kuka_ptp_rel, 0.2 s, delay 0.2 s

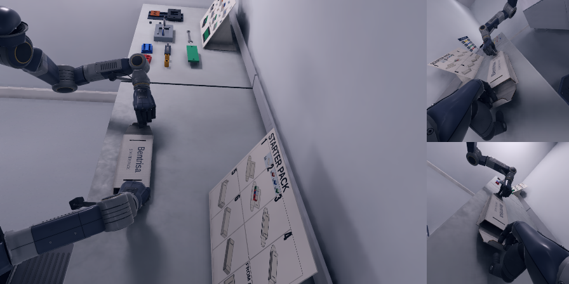R joints 61 64 -89 88 110 -64 -67, 464 -145 869, 4 25 -97, 14 96 25, 11, tips 17 28 106, 18 66 108, 6 43 74, -10 41 66, -22 39 59. L joints 66 48 -63 82 93 -91 -73, 455 242 869, 4 -24 -97, -17 95 -25, 11, tips 17 -29 106, 18 -66 107, 7 -43 74, -10 -40 66, -21 -40 59. Torso joints 543. Base. Camera 571 -805 1634, 12 78 -61, 99 -7 10

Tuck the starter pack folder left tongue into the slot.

R: PTP_REL {A1 -0.82, A2 -0.99, A3 -0.33, A4 0.16, A5 -0.78, A6 1.18, A7 0.41}
R: GRIP(11.1)
L: PTP_REL {A1 -0.12, A2 -1.52, A3 -0.36, A4 1.22, A5 -0.78, A6 1.14, A7 0.26}
L: GRIP(11.6)
